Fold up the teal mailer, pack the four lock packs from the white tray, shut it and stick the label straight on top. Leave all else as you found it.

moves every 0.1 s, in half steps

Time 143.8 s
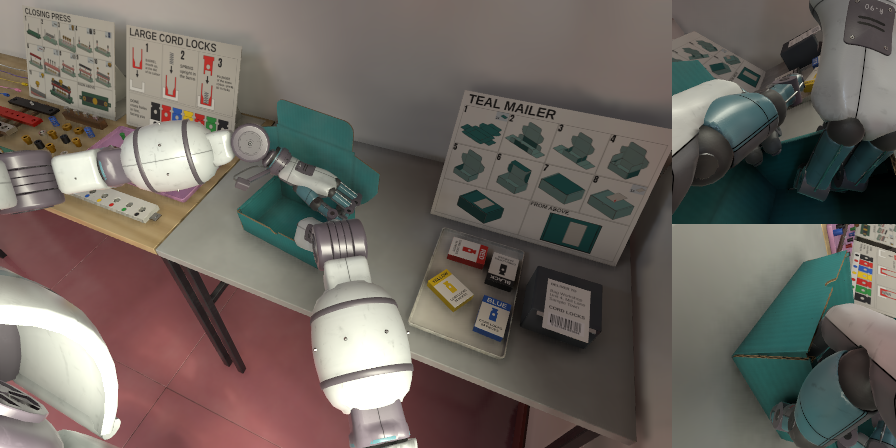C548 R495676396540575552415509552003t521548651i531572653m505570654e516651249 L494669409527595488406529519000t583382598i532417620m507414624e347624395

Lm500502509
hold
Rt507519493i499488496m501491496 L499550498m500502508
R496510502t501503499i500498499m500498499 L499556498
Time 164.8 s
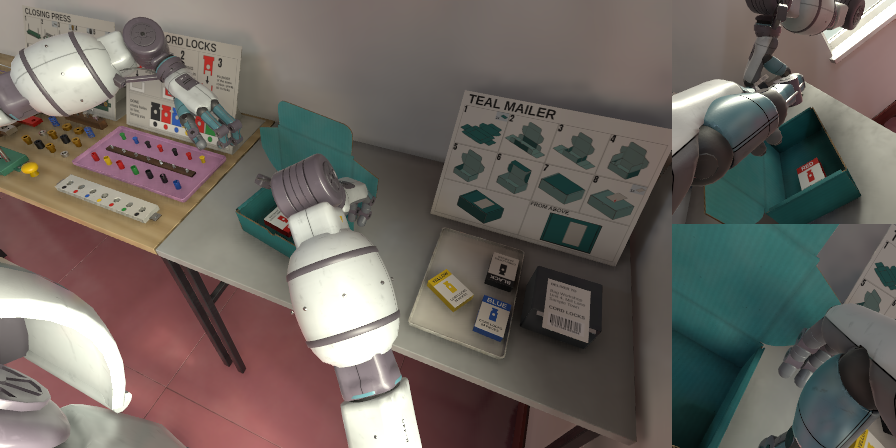C548 R503654385500600500559500581067t521514653i530602655m506602654e519649263 L430634435522596485421527556000t584382598i533399630m506395637e308599400

R604502448499512498500
R606506453497516499500
R611508460498520501500
R612508466500522500500
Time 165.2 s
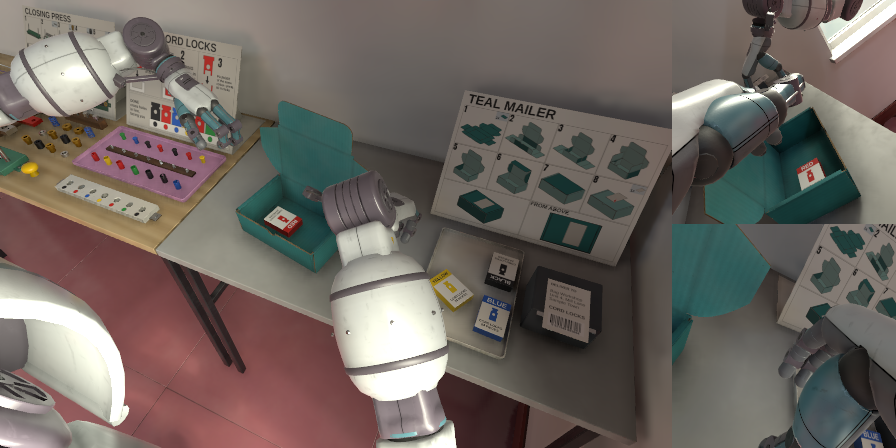C548 R525655375499600500567500574068t521514653i530602655m506602654e525644249 L429634435522596485421526556000t584382598i533399630m506395637e308599400

R615508469499524498500e523478462
R614508472499524498500e521478469
R614508472499524498500e519480474
R606510473500524500500e513486479
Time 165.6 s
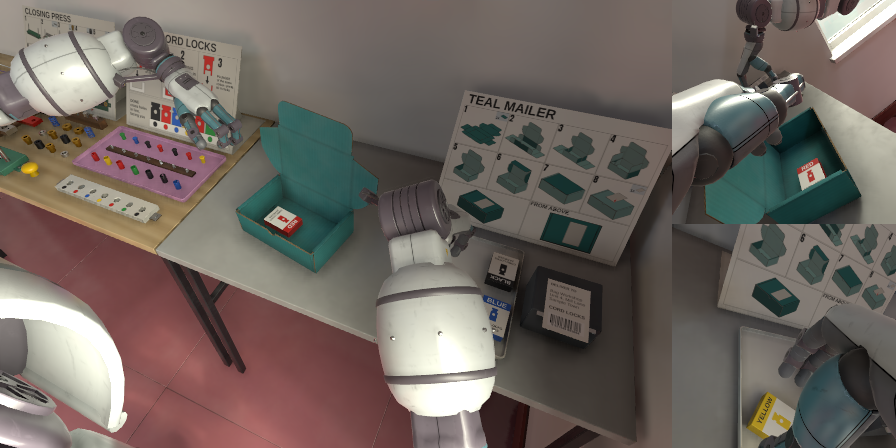C548 R548657369499600500578501562068t521514653i530602655m506602654e530639243 L430634435522596485421526556000t584382598i533399630m506395637e308599400

R569506483501516497500
hold
R500500500
hold
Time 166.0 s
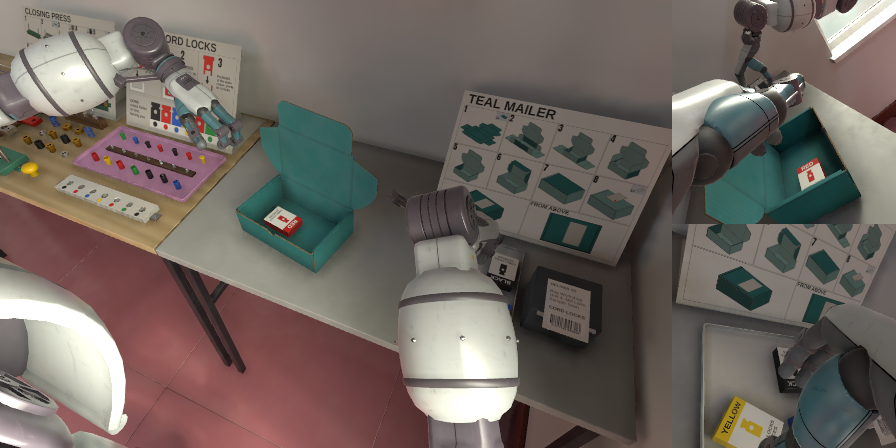C548 R557658367500600500583500556068t521514653i530602655m506602654e530638241 L430634435522596485421526556000t584382598i533399630m506395637e308599400

R498500501500500500500
R496520502
R491552500500502500500
R487574499
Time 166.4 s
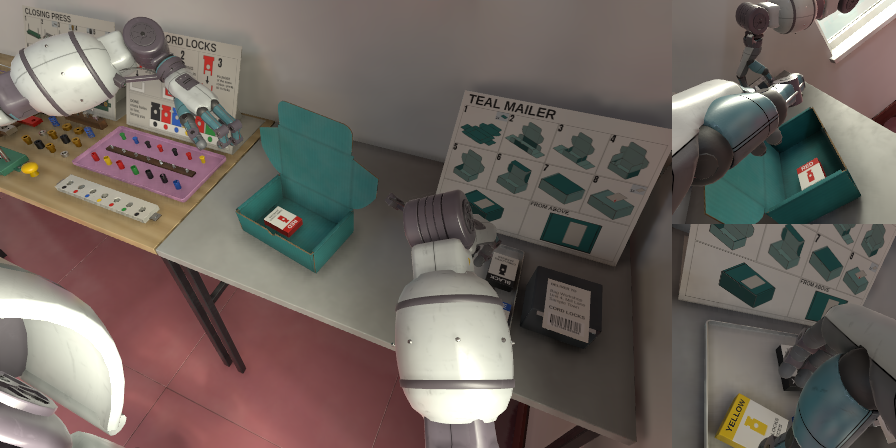C548 R556662367500600500583500556068t521514653i530602655m506602654e529640241 L430634435522596485421526556000t584382598i533399630m506395637e308599400

R489574500500502500500
R496560500
R497552499
R499538498
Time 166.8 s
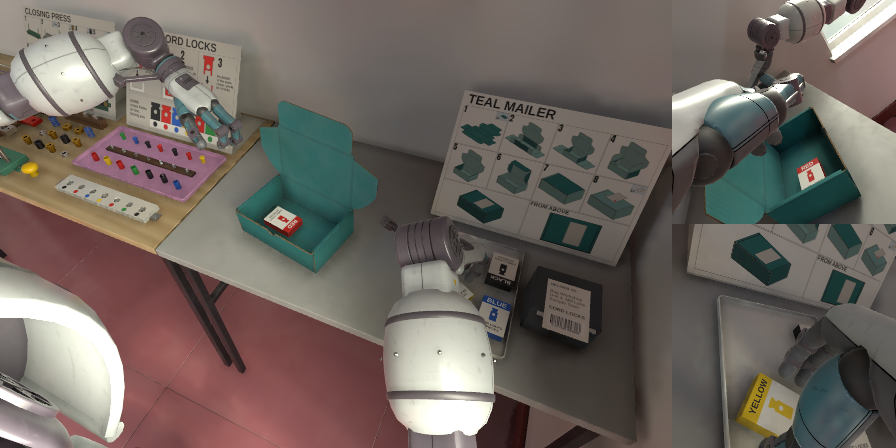C548 R555675367500600500583500555068t521514653i530602655m506602654e524643239 L430634435522596485421526556000t584382598i533399630m506395637e308599400

R500518500
hold
hold
Rt500504500i500497500m500497500
Rt500507500i500493500m500493500
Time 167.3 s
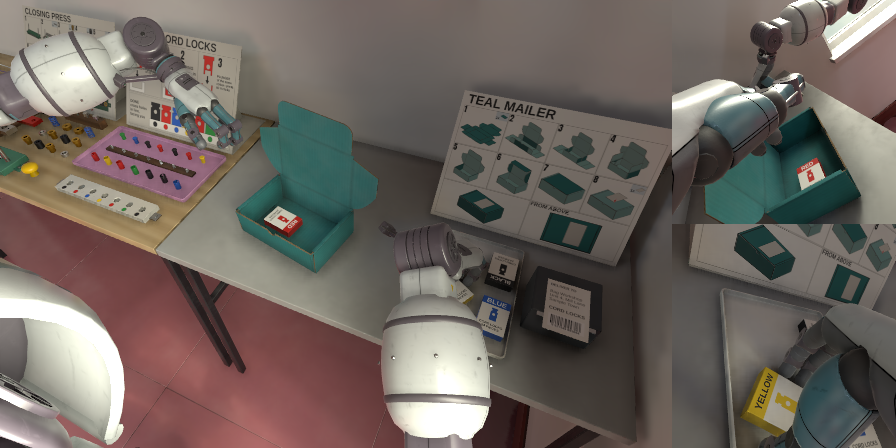C548 R555677367500600500583500555066t521515653i530601655m506602654e523644238 L430634435522596485421526556000t584382598i533399630m506395637e308599400

Rt500510500i500490500m500490500
Rt501500500i500499500m500498500
Rt500503500i500498500m500499500
Rt501509499i500495499m500499499
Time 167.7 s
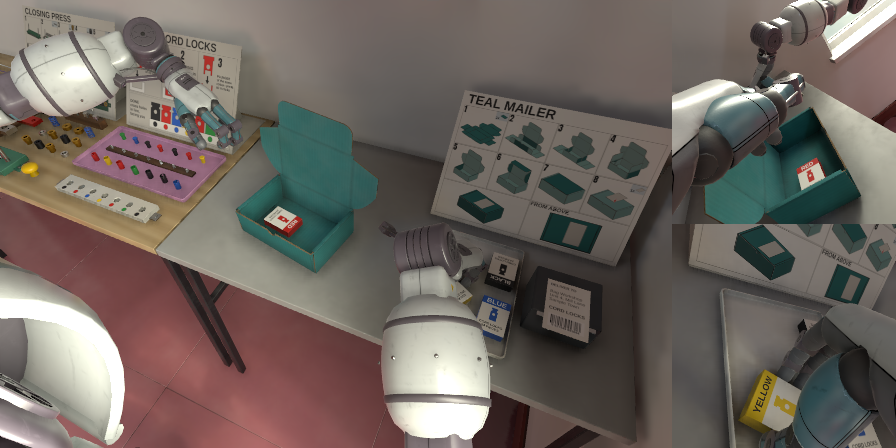C548 R555677367500600500583500555054t521521653i530595655m506595654e523644238 L430634435522596485421526556000t584382598i533399630m506395637e308599400

Rt501515498i500490499m500495499
hold
Rt501513498i500490498m500494499
hold
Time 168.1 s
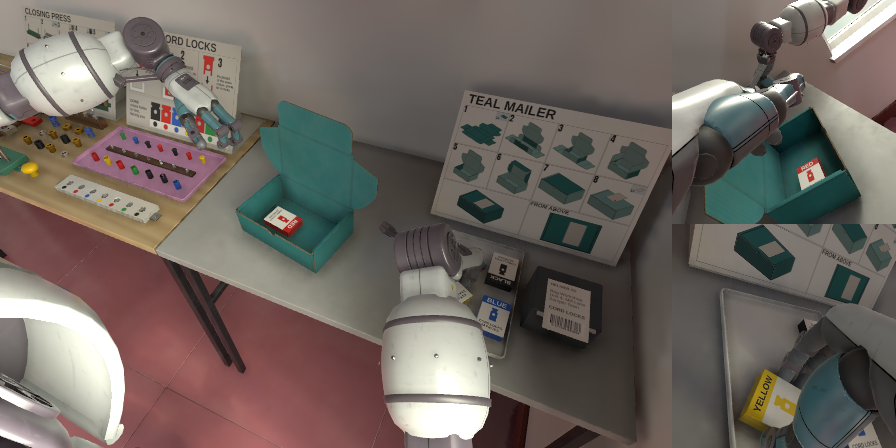C548 R555677367500600500583500555050t522523653i530593654m506594654e523644238 L430634435522596485421526556000t584382598i533399630m506395637e308599400

hold
R498456501t500514498i500491499e518488507
R495414502e529480516
R480392509e526482530
